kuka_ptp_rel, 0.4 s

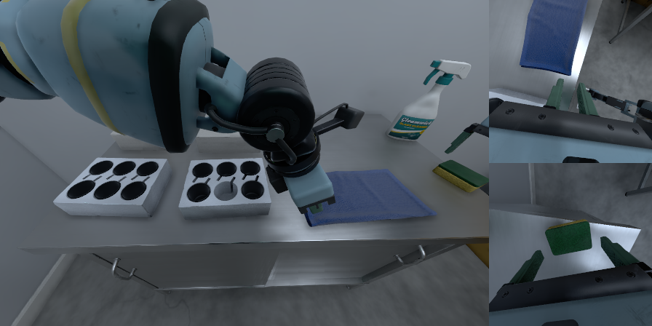R joints -26 123 31 47 -58 84 -132, 521 -658 74, -1 -1 -100, -94 -35 1, 110. L joints 149 8 -100 108 -70 50 13, 377 -130 128, 6 -46 -89, -99 -10 -1, 27. Torso joints 378. Camera 206 -1 385, 72 -2 -69, -2 -100 0

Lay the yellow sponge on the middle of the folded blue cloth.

R: PTP_REL {A1 -3.59, A2 -1.20, A3 -0.40, A4 2.07, A5 0.68, A6 -5.03, A7 0.82}
L: PTP_REL {A1 0.05, A2 0.08, A3 0.00, A4 0.14, A5 -0.03, A6 -0.04, A7 0.08}
